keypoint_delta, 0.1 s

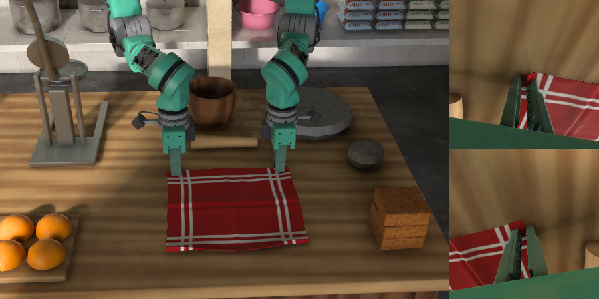R -107 810 1101, 0 100 -6, -7 6 100, 11. L 128 810 1117, 0 100 -6, 7 -6 -100, 11. Base. Camera 807, 0 56 83, 100 0 0

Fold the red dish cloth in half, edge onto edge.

R500503497500500505501500496 L500503497500500505501500496 B500500500
